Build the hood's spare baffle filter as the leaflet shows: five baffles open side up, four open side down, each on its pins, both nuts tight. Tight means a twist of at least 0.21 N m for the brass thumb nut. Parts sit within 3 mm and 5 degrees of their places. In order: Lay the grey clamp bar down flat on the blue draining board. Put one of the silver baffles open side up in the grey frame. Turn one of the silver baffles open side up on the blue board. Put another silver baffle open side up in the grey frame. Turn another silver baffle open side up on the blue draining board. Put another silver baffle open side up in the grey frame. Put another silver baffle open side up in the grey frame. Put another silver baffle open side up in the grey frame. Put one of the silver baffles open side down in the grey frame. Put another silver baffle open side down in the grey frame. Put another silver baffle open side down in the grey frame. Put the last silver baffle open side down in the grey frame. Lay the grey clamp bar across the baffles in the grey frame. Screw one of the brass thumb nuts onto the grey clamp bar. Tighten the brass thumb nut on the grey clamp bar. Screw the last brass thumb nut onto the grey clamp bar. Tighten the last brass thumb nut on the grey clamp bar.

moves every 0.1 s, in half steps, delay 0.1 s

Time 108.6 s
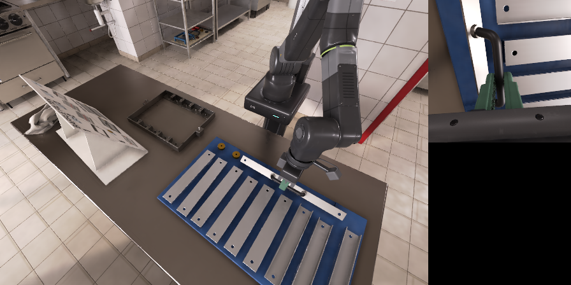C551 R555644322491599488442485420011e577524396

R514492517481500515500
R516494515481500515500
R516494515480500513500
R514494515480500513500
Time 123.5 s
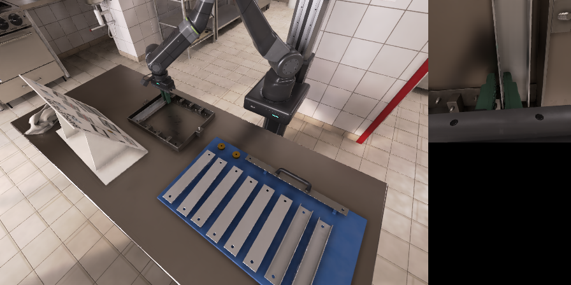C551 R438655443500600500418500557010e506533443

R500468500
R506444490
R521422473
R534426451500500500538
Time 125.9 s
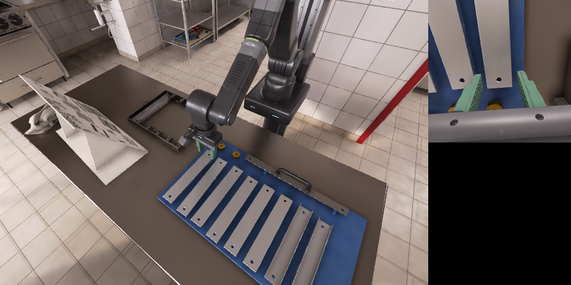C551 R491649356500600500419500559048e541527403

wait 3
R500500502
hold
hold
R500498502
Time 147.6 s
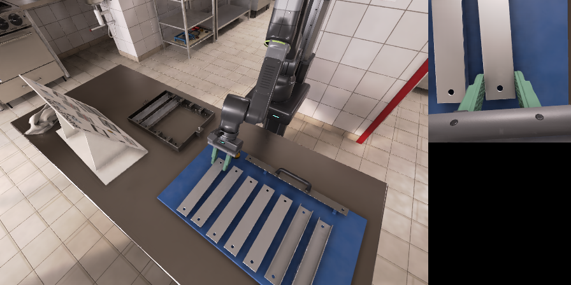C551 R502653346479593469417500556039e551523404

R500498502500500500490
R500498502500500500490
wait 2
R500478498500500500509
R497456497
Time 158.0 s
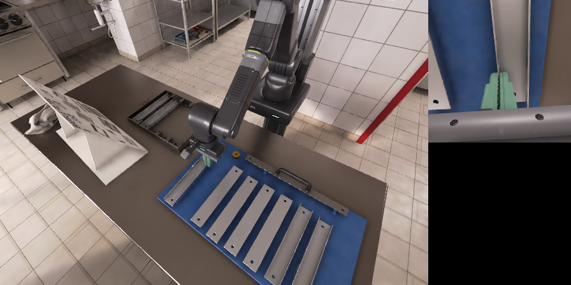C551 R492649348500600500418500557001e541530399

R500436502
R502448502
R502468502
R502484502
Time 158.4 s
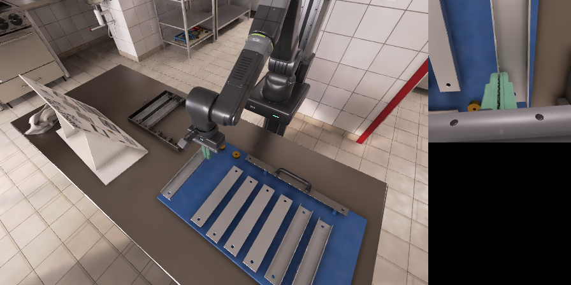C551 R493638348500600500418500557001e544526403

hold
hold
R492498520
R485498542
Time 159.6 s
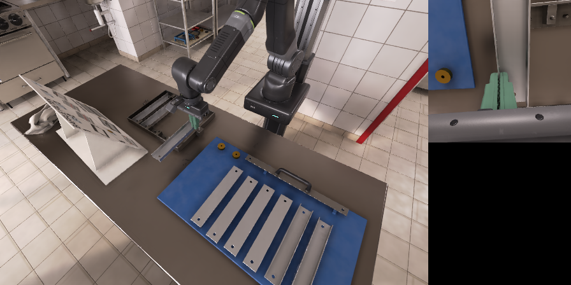C551 R477637387500600500418500557001e538518422

R468500593
R466500596
R465498598
R464498596
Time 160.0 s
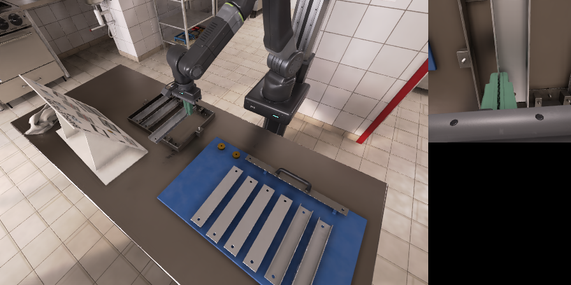C551 R470638407500600500418500557001e534517431

R467506591
R471516582
R480524558
R489528533
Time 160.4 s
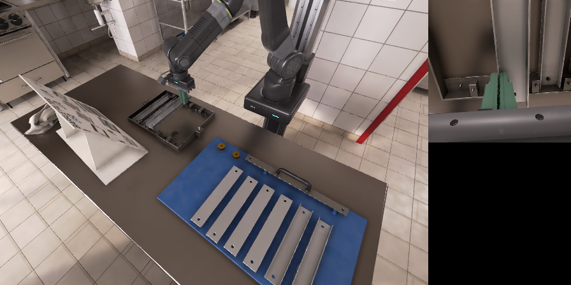C551 R463641424500600500418500557001e529518437

R497518513
hold
hold
hold
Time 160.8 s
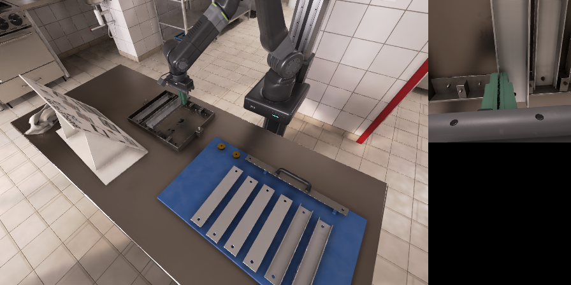C551 R462643426500600500418500557001e527519437

hold
R504498499
hold
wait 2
R502518502
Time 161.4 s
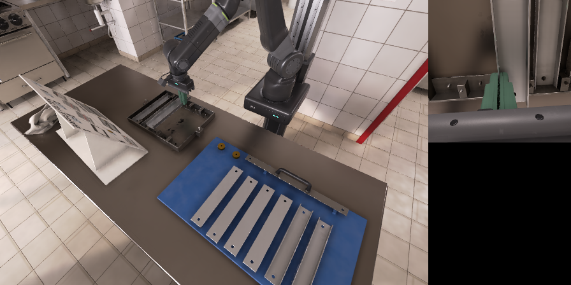C551 R462643426500600500418500557001e527519437

R502536502
R500540500
R502534500
R502528500
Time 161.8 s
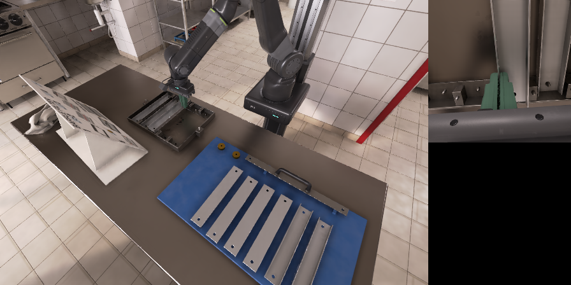C551 R462651426500600500418500557001e522522435

R504522501
R504510501
hold
R502498500
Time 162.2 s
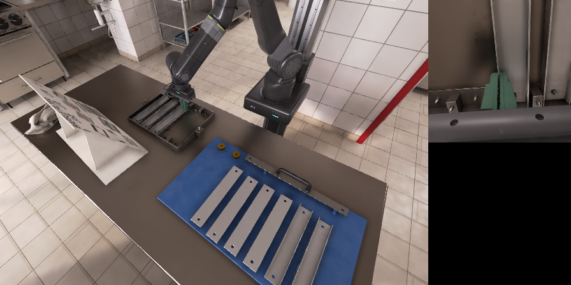C551 R462655426500600500418500557001e520524434

hold
R502498500500500500514
R502498500500500500509
hold
hold
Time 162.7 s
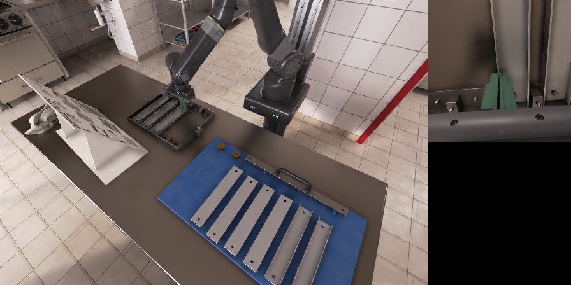C551 R462655426500600500418500557013e520524434

hold
hold
R504496501
R504478501
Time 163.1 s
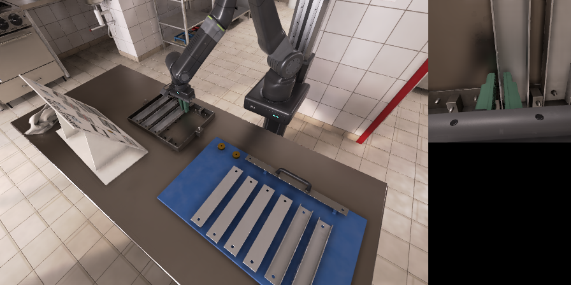C551 R462655426500600500418500557010e520524434

R505456497
R515432484
R530422469500500500503
R547438446
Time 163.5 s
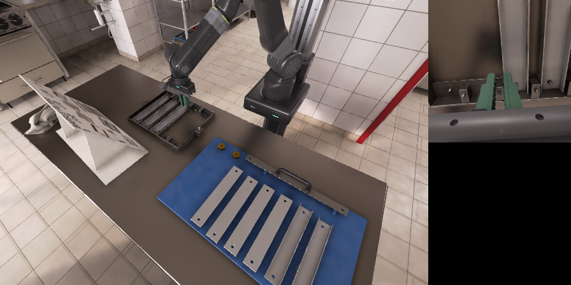C551 R465642422500600500418500557010e530518436

R562464427
R570484417
R573492414
R572496416498502500500
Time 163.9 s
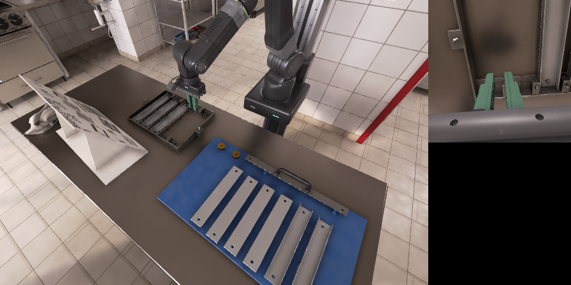C551 R479637405500600501418499557013e541514432

R568498419
R568500419
R570500419
R570500417
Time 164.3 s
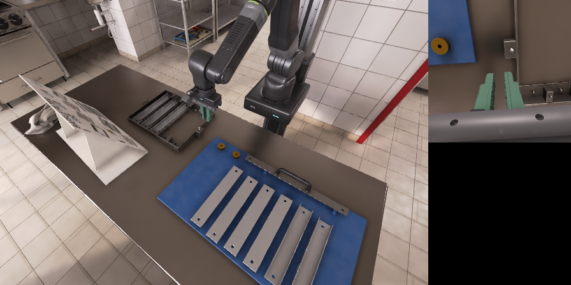C551 R494637387499600500418499558013e548513426

R568502417
R567504415
R569502415
R572500416500502498500
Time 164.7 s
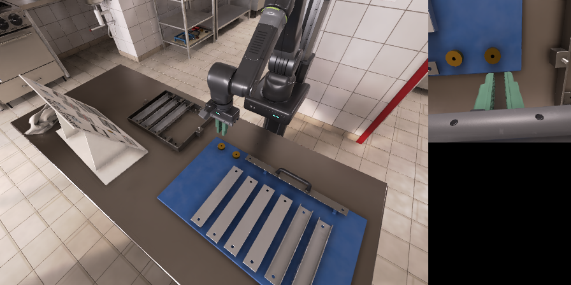C551 R509638369499600500418499558013e554515418

R570498419
R570496421
R568496421
R568498421
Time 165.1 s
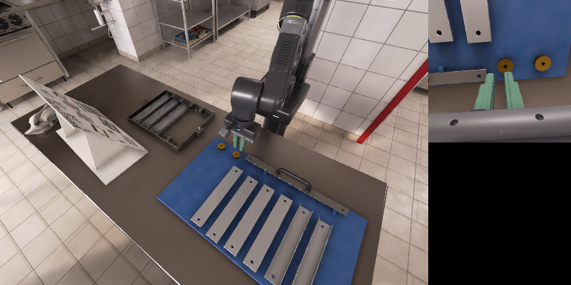C551 R524637351500600500419499558013e561517410

R567498422
R566498418
R567500415
R568502417
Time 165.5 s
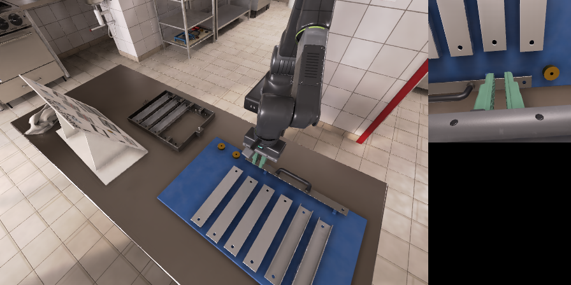C551 R538637333500600501419499558013e567522401

R568500417498502500500
R568500417
R568500417
R566500420
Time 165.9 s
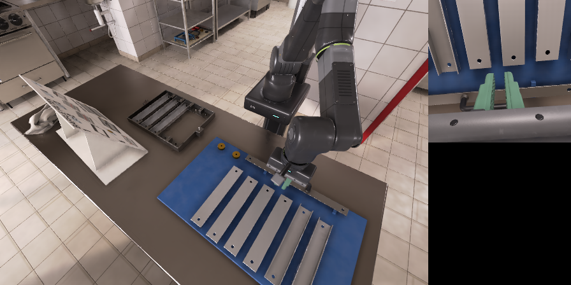C551 R553638315499600500419499559013e574529390

R565502422
R560520429
R552540439
R536546459
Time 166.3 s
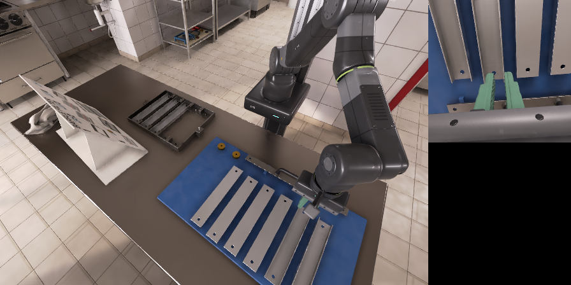C551 R566642299499600500419499559013e580540380

R520538477
R507520492
hold
hold
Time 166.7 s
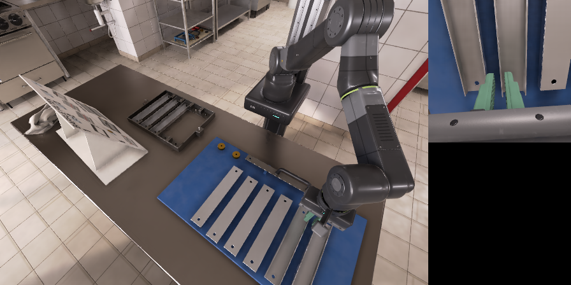C551 R569648296499600500419499559013e581544376

hold
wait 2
R497498505
R495498505
hold
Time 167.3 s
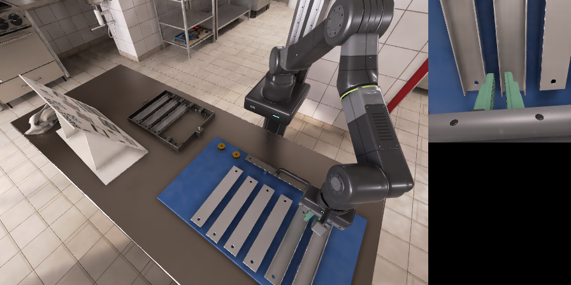C551 R568648296499600500419500559013e581543376

hold
hold
R500510500
R499522496500502498500
R499526496
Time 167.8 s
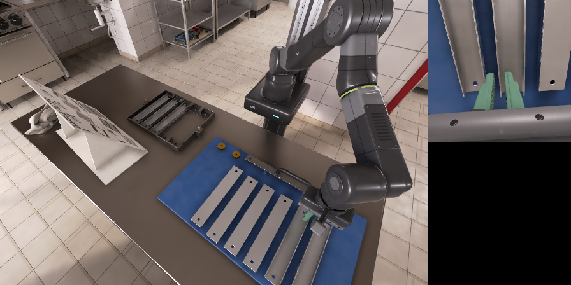C551 R568649296500600500419500559013e581545375

R498524498500500500500
R498514500
hold
hold
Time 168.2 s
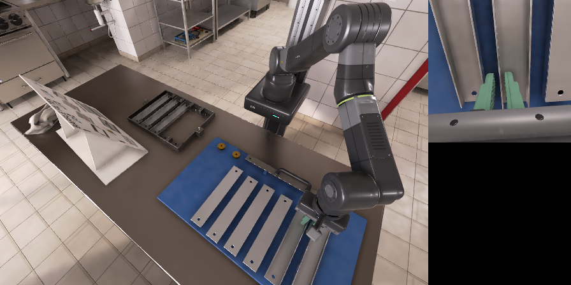C551 R568654295500600500420500560013e581547373

R499498504500500500487
hold
hold
hold
R500494502
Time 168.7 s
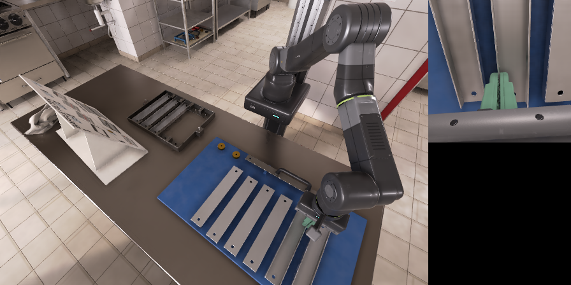C551 R568654295500600500420500560001e581547373

R500480500
R498464500
R497444503
R497432505
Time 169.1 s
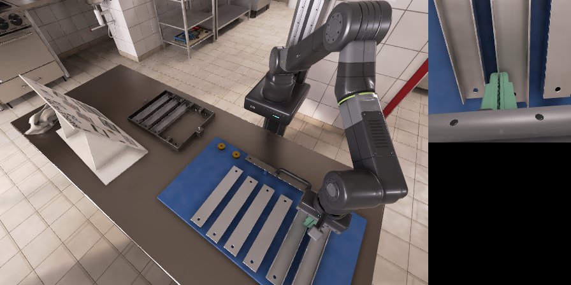C551 R568649295500600500420500560001e581544376

R499438504
R500456502
R500476502
hold
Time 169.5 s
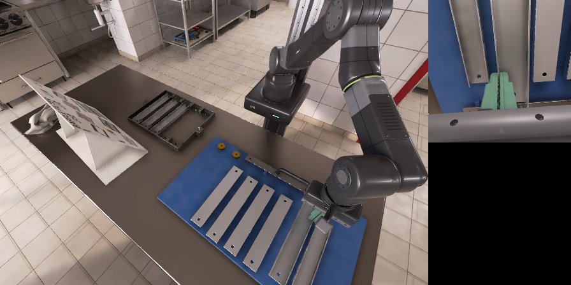C551 R568638295500600500420500560001e581541379

hold
R500498502
R497498505
R486496521
R472496541
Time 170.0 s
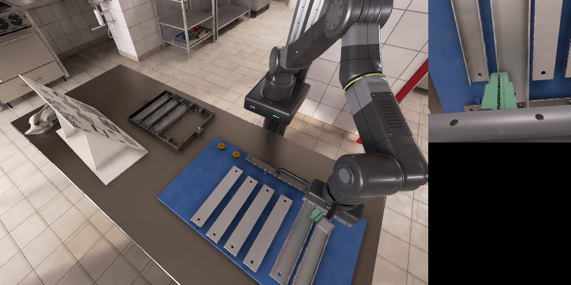C551 R567638296500600500420500560001e580539380

R455496565
R443498582
R432498591
R431498593
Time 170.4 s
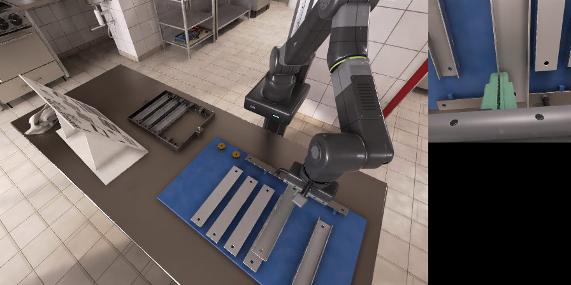C551 R555638312500600500420500560001e574530389

R430498591500498500500
R430498589
R432498591
R435498592
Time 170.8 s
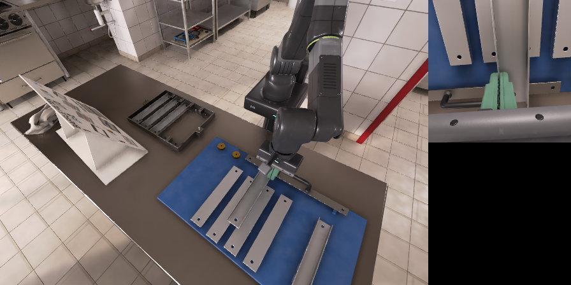C551 R540638331501600500419501559001e567522400

R434498591
R432498589
R432496589500498502500
R432496591
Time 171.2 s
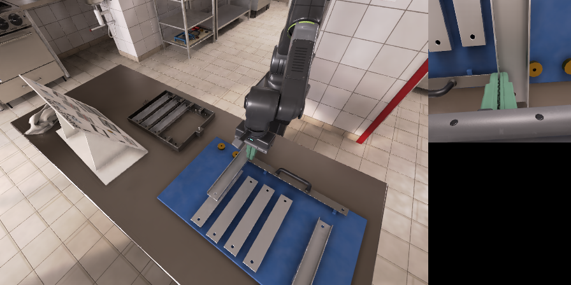C551 R525638350500600500419501558001e561517410

R431496593
R429496594
R428496592
R428498592
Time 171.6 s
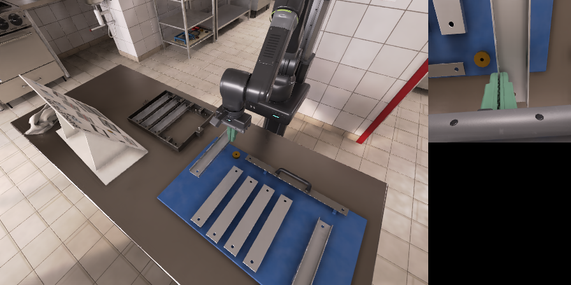C551 R510637370500600500419501558001e555514419

R430500591
R434500591500498502500
R434496591
R434494591
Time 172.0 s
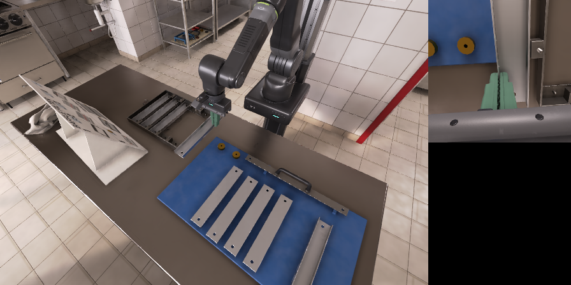C551 R495637390500600499418501557001e549513427

R434496591
R434500589
R431508587
R434516582
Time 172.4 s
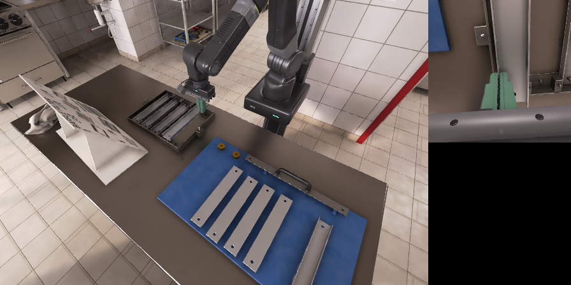C551 R481638409500600499418501557001e541513434

R452526560
R475532534
R490520512
R499506504
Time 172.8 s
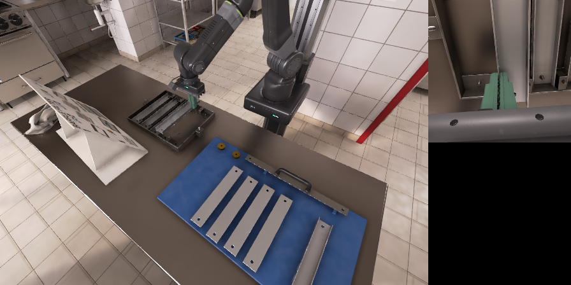C551 R474643418500600500418500557001e534516435

hold
R502498500
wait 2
R503498497
hold
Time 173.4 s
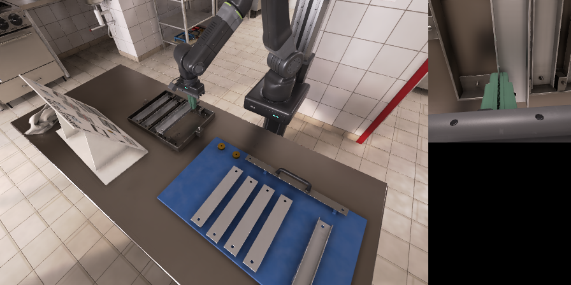C551 R474643418500600500418500557001e534516434

hold
hold
R506514499500498500500
R508528498
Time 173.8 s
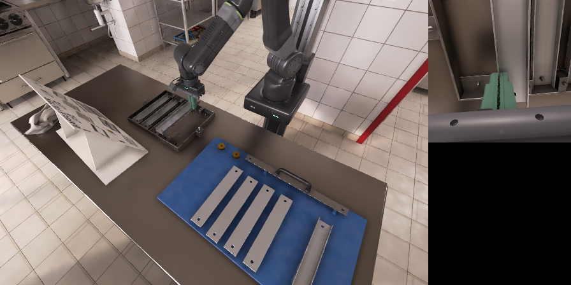C551 R474645417500600500418500557001e533516434

R506536501
R505534503
R505528503498500500500
R505520503
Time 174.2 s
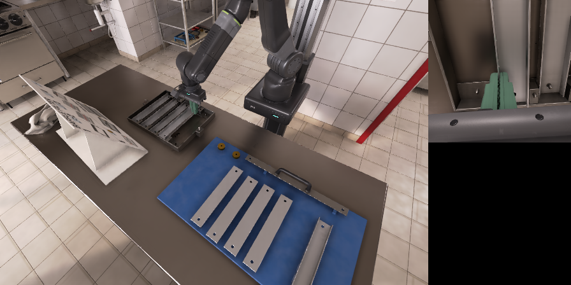C551 R475652417500600500418500557001e529519431

R502516502
R504516501
hold
R502502502
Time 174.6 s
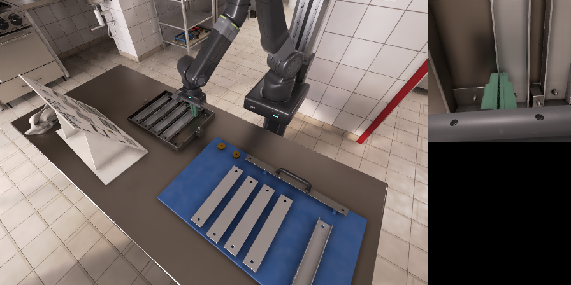C551 R475655417500600499418500557001e527521430

hold
hold
R502502502502500500515
R502502502502500500509
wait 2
